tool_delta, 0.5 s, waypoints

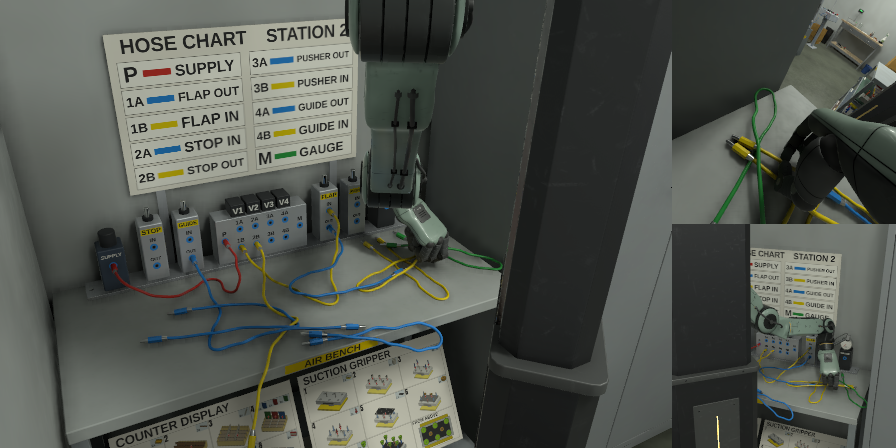R 217 724 1220, -1 98 21, 69 16 -70, 0, tips 21 47 129, 25 64 131, 8 55 73, -13 52 66. Base. Camera 733, 0 46 89, 100 0 0

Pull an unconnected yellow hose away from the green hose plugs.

R500500500t503513492i503487492m500499502r500500500 B500500500
